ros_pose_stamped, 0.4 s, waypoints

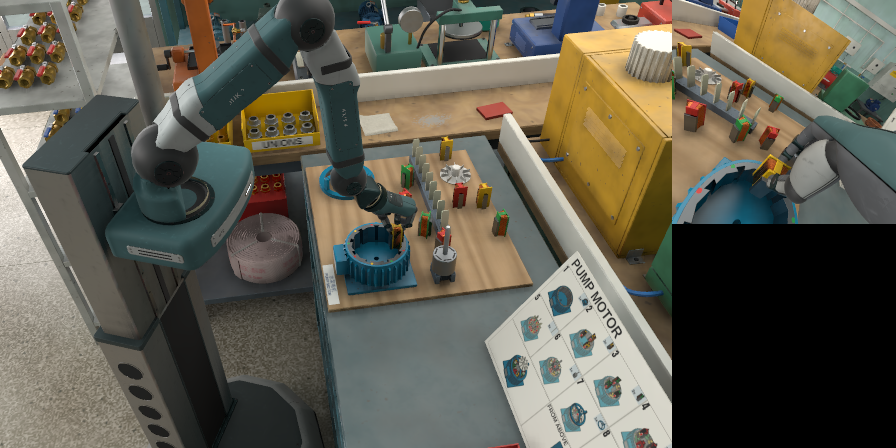R 436 274 146, -5 18 -98, 94 33 1, 7, tips 15 31 124, 16 61 125, 7 45 63. Base. Camera 603 -747 1113, -22 70 -68, 96 26 -4
pose: {position: {x: 0.4363, y: 0.2739, z: 0.1460}, orientation: {x: -0.577, y: -0.811, z: -0.058, w: 0.075}}
gripper: {position: 0.0070}
thumb: {thumb_x: 0.0154, thumb_y: 0.0307, thumb_z: 0.1238}
index: {index_x: 0.0161, index_y: 0.0607, index_z: 0.1251}
middle: {middle_x: 0.0067, middle_y: 0.0447, middle_z: 0.0631}
base: {forward: 0.0000, left: 0.0000, turn_left: 0.000}

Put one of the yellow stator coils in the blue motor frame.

pose: {position: {x: 0.4349, y: 0.2752, z: 0.1111}, orientation: {x: -0.568, y: -0.818, z: -0.055, w: 0.072}}
gripper: {position: 0.0000}
thumb: {thumb_x: 0.0164, thumb_y: 0.0397, thumb_z: 0.1218}
index: {index_x: 0.0170, index_y: 0.0517, index_z: 0.1221}
middle: {middle_x: 0.0066, middle_y: 0.0447, middle_z: 0.0630}
